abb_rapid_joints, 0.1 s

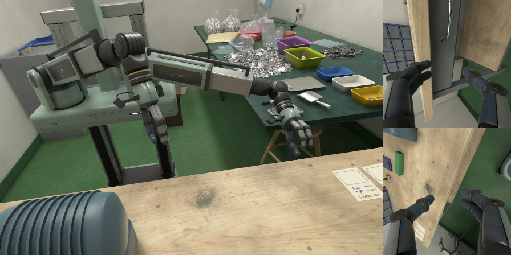R joints -47 106 110 -11 -82 -156, 499 243 1016, 42 16 -89, -83 -33 -45, 50, tips 0 -34 146, 12 33 147, -12 33 147. L joints 71 78 142 65 -68 -91, 446 691 857, 88 0 -47, -47 -1 -88, 59, tips 0 39 145, 12 -38 146, -12 -38 146. Torso joints 576. Camera 1004 300 1369, -83 5 -55, 12 99 -9
T_ROB_R: MoveAbsJ [-47.0,106.3,110.3,-11.3,-81.9,-155.6], vmax, fine, tool0;
T_ROB_R: g_MoveTo 50.1;
T_ROB_R: Set_thumb [0.0,-34.1,145.5];
T_ROB_R: Set_index [11.5,33.1,146.6];
T_ROB_R: Set_middle [-11.5,33.1,146.7];
T_ROB_L: MoveAbsJ [70.9,78.3,142.3,64.6,-67.6,-91.5], vmax, fine, tool0;
T_ROB_L: g_MoveTo 59.4;
T_ROB_L: Set_thumb [0.0,38.6,145.3];
T_ROB_L: Set_index [11.5,-38.0,146.2];
T_ROB_L: Set_middle [-11.5,-37.7,146.4];
Set_torso [576.0];

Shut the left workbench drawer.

T_ROB_R: g_MoveTo 50.4;
T_ROB_R: Set_thumb [0.0,-33.8,145.5];
T_ROB_R: Set_index [11.5,33.3,146.6];
T_ROB_R: Set_middle [-11.5,33.3,146.6];
T_ROB_L: MoveAbsJ [72.6,80.5,133.4,63.8,-70.3,-90.2], vmax, fine, tool0;
T_ROB_L: g_MoveTo 60.1;
T_ROB_L: Set_thumb [0.0,38.9,145.3];
T_ROB_L: Set_index [11.5,-38.6,146.2];
T_ROB_L: Set_middle [-11.5,-38.5,146.4];
